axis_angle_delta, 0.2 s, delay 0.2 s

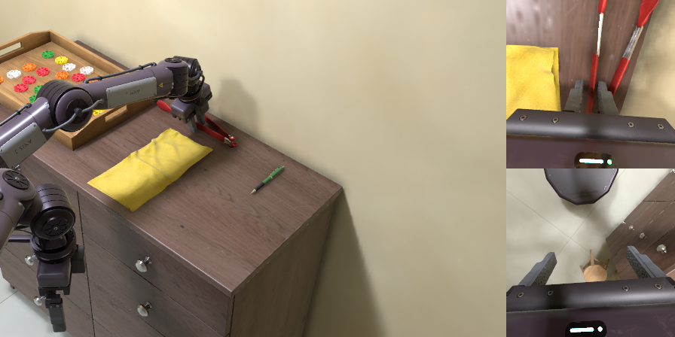R 304 44 156, 0 0 -100, 0 100 0, 110. L 583 707 21, 20 22 -96, 65 70 29, 22. Camera 460 -672 1079, 16 74 -65, 99 -13 9

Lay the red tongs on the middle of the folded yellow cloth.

right position: 0.0 0.0 0.0; rotation: 0.75 -0.66 0.04 0.1
left position: 0.0 0.1 0.0; gripper: 0.0
